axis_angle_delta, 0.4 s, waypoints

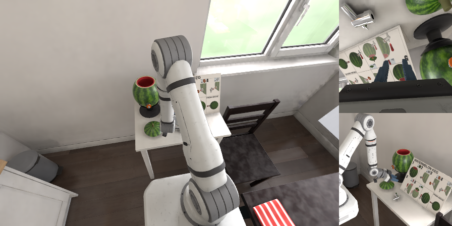R 566 28 146, 79 -22 -57, 34 93 11, 32. Base. Head -10 50. Camera 0 137 837, 63 -11 -76, -17 -98 0

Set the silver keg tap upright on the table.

position: -0.7 -5.3 -2.5; rotation: 0.49 0.58 -0.65 20.9
